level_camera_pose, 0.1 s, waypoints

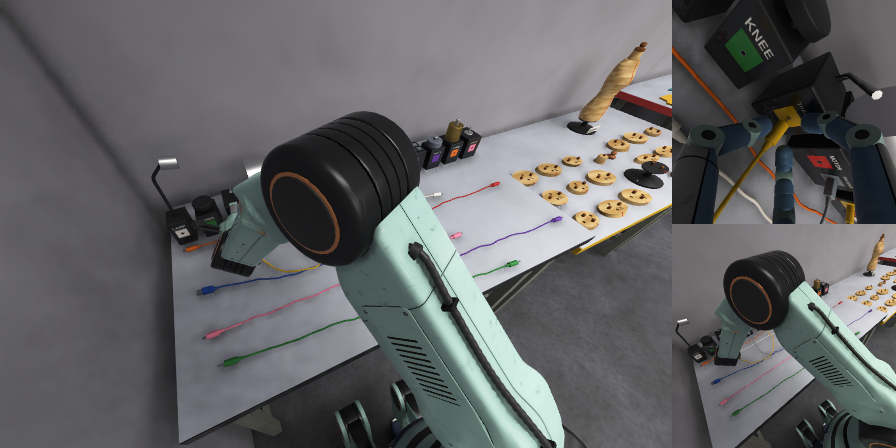R -264 536 489, -30 51 80, 71 -43 55, 31, tips 0 -22 146, 23 13 147, -19 11 147. Base. Camera 593, 0 75 67, 100 0 0
R434634372470551580571457555031t500500500i500500500m500500500 B500500500

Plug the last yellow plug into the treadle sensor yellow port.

R435635371469552580571457555031
